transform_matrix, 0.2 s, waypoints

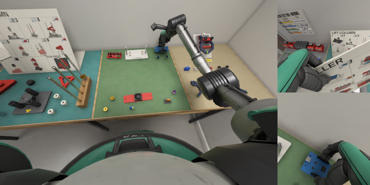R 691 -230 897, 0 0 -100, 100 -9 0, 47, tips 15 14 124, 23 76 125, 6 76 125, -9 40 59, -21 40 54. L 344 626 1323, 7 -27 -96, -79 -60 11, 0, tips 16 -35 124, 21 -47 125, 5 -48 123, -13 -48 122, -28 -49 109. Base. Head -6 56. Camera 109 -7 1312, 48 -6 -87, -10 -99 1
right matrix: 0.092 0.996 -0.003 0.691 0.996 -0.092 -0.002 -0.230 -0.002 -0.002 -1.000 0.897; gripper: 0.047; thumb: 0.015 0.014 0.124; index: 0.023 0.076 0.125; middle: 0.006 0.076 0.125; ring: -0.009 0.040 0.059; little: -0.021 0.040 0.054
left matrix: 0.604 -0.794 0.073 0.344 -0.754 -0.598 -0.271 0.626 0.258 0.109 -0.960 1.323; gripper: 0.000; thumb: 0.016 -0.035 0.124; index: 0.021 -0.047 0.125; middle: 0.005 -0.048 0.123; ring: -0.013 -0.048 0.122; little: -0.028 -0.049 0.109
base: 0.000 0.000 0.000
head: -0.101 0.971

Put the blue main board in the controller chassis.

right matrix: 0.083 0.997 -0.003 0.690 0.997 -0.083 -0.002 -0.225 -0.003 -0.003 -1.000 0.948; gripper: 0.032; thumb: 0.015 0.028 0.123; index: 0.023 0.068 0.124; middle: 0.006 0.069 0.123; ring: -0.010 0.041 0.057; little: -0.021 0.041 0.052
left matrix: 0.604 -0.794 0.074 0.344 -0.754 -0.598 -0.271 0.625 0.259 0.108 -0.960 1.324; thumb: 0.018 -0.056 0.116; index: 0.018 -0.030 0.116; middle: 0.005 -0.044 0.121; ring: -0.012 -0.046 0.120; little: -0.027 -0.050 0.109
